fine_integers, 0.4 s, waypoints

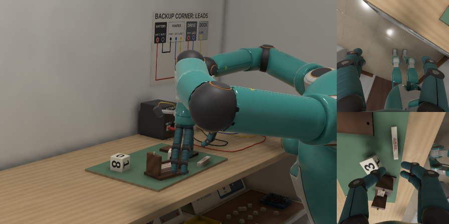R 448 -264 99, 4 -3 -100, -97 26 -5, 32, tips 0 -24 145, 12 26 146, -12 24 146. L 419 160 161, 0 0 -100, 0 -100 0, 126, tips 0 75 145, 12 -74 147, -12 -74 147. Camera 208 1465 564, 19 -96 -21, -98 -20 5
44761,-26379,9916,-19035,24760,-725,3177,0,-2399,14529,1151,2568,14628,-1151,2408,14634,41934,15955,16055,31403,14,5,12610,0,7515,14544,1151,-7408,14653,-1152,-7408,14653

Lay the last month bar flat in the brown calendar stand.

43543,-28070,7775,-19692,24453,42,3162,0,-2460,14494,1151,2360,14629,-1152,2391,14633,41921,15974,16075,31413,14,2,12610,0,7515,14544,1152,-7408,14653,-1152,-7408,14653
